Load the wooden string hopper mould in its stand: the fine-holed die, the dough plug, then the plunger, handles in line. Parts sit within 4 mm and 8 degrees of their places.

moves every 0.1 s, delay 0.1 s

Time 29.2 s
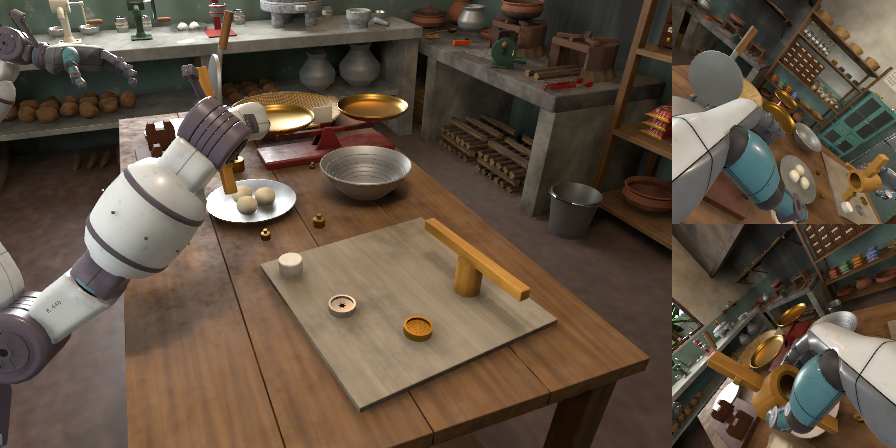C532 R444591491441539571578506562063t522516653i530599654m506600654e376645401 L364587560568533435432495427106t521505653i530379655m506379654e230643535

R465499525512497508500 L527503478493501491500e502503494
R465500524511497508500 L526503478494502491500e502501497
R466499522511497507500 L526502478494502491500e505503494
R470500519511497506500 L523502479494501492500e505503496
R474500516509498506500e473509507 L520502481495501493500e503501498
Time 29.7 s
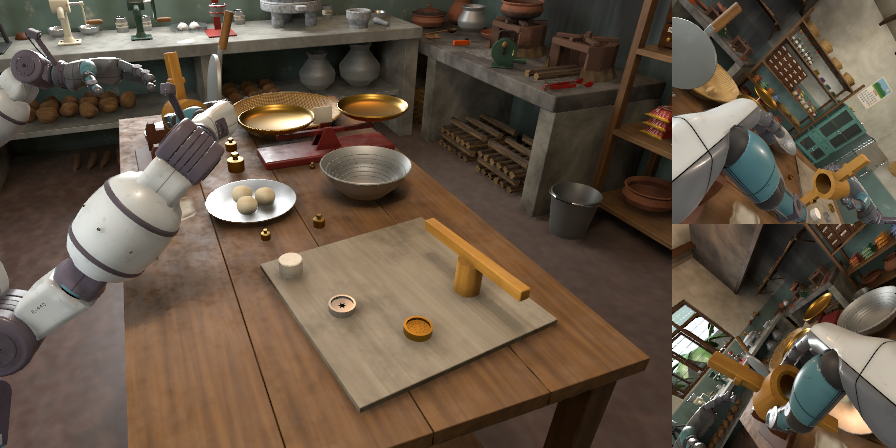C532 R426590504434516573575503566063t522516653i530599654m506600654e359654414 L378588548569513429429498430106t521505653i530379655m506379654e232644533

R480499513507498505500e482503489 L516503486496501494500e503501498
R484498510506499504500e489500481 L513502489496501495500e502499501
R488498507504499503500e493499483 L509502491497500497500e498497505
R491499505503499502500e496499488 L505501496498500498500e496496507
Re497500493 Le498498504
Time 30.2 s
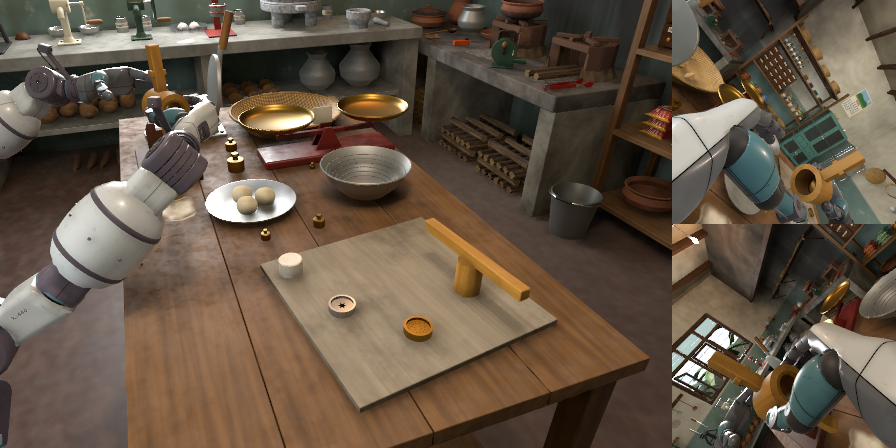C532 R415589510431502573573500569063t522516653i530599654m506600654e351656411 L387588541569501428428500431106t521505653i530379655m506379654e233644534

hold
R500500500 L500499499
Rt502532494
Lt500498500i500501500m500502500
L502500498t500495500i500504500m500505500
